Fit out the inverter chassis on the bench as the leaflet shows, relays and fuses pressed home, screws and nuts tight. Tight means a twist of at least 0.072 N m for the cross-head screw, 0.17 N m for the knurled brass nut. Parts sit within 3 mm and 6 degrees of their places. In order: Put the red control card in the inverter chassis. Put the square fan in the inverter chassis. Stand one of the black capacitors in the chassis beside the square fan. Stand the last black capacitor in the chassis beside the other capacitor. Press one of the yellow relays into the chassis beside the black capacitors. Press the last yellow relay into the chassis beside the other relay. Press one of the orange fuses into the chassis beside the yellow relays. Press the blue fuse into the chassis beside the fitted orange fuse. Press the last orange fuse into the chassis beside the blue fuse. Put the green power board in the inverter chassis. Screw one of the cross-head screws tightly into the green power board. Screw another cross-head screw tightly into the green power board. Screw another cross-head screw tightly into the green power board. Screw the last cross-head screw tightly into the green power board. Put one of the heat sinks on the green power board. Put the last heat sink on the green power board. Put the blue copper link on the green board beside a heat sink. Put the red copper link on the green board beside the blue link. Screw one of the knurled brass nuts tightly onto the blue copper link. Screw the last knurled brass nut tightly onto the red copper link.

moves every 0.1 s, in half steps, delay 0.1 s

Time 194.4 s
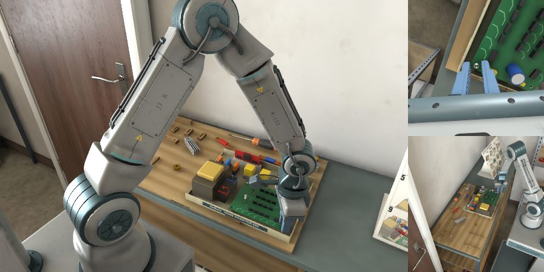C535 R551667384500600500490500600016e502535386

R500500500500380500500
R500500500500382500500
R500498500500382500500
R500498500500382500500
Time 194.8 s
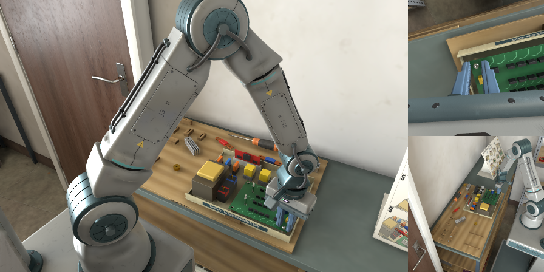C535 R551667383500600500416500555016e504533377

R500500500500380500500e511498467
R500500500500380500500
R499500502500382500500
R500500500500382500500
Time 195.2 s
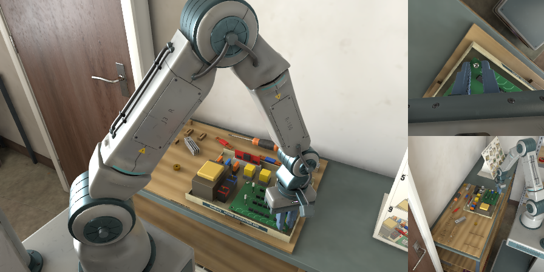C535 R551666383500600500405500469016e507533369

R500500500500382500500
R500500500500382500500
R500502500500380500500
R500504500502380501500
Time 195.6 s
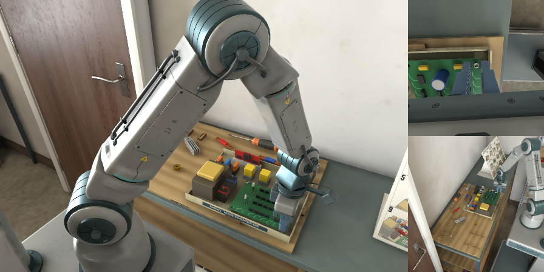C535 R552666383500600499465499406016e510533360

R500508500502382501500
R500510500500390500500
R500506500500430500500e514512469
hold
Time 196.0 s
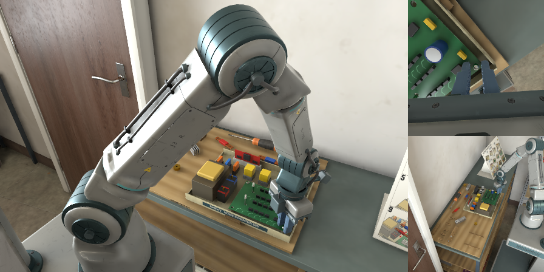C535 R552668384500600499548500412016e514537350

hold
R499500502500500500500
R499500502500500500484
hold
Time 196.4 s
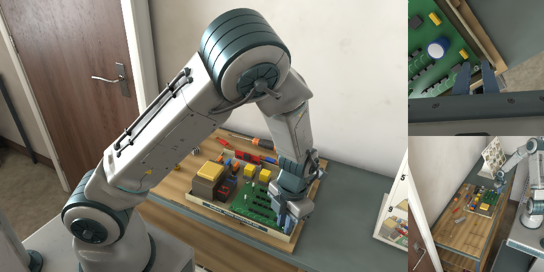C535 R552668384500600500549500413016e514537349

hold
hold
R500500500500508500500
R500500500500550500500
R498500499500594500500
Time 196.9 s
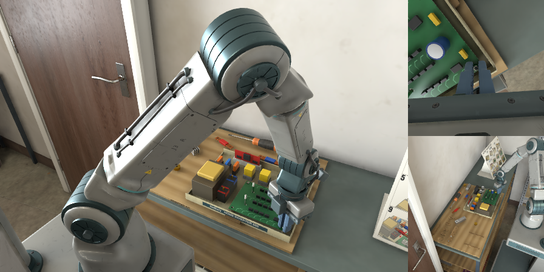C535 R552668384500600500547500412008e514537350

R498500499500616500500
R498500499500620500500
R500500500499618502500
R500500500499618502500
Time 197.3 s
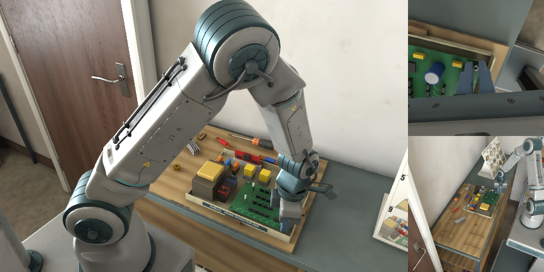C535 R552668383500600500470500404008e512535357

R500500500497620501500
R500500500498620499500
R500500500500618500500
R500500500500618500500
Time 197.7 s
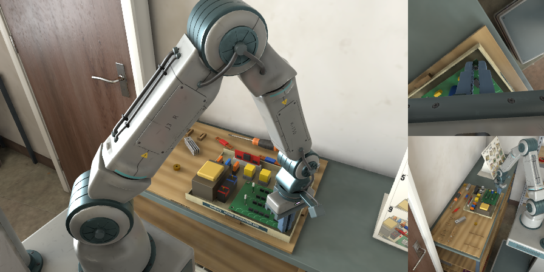C535 R551668383500600500404500474008e509534368

R500500500500618500500
R500500500500620500500
R500500500499620502500
R500500500499618502500
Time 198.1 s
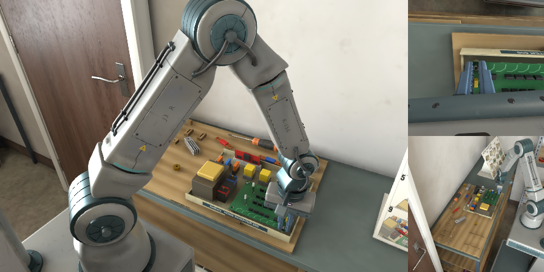C535 R551668383500600501413499549008e507534374

R500500500500618500500
R500500500498620499500
R500500500498620499500
R500500500500618500500e484512549
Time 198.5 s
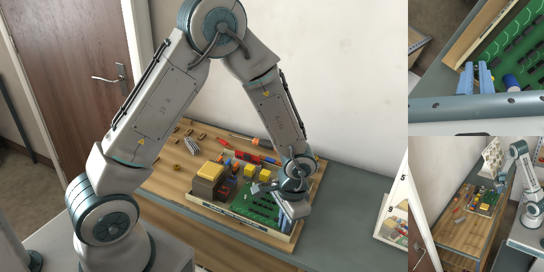C535 R551668384500600501484499599008e504535383

R500500500500618500500
R501500498500618500500
R501500498500618500500
R501500498498620499500
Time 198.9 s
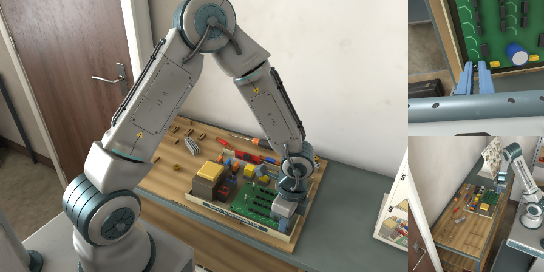C535 R551668384500600501567499575008e501538393

R501500498497620501500
R501500498499618502500
R501500498500618500500
R501500498498620499500
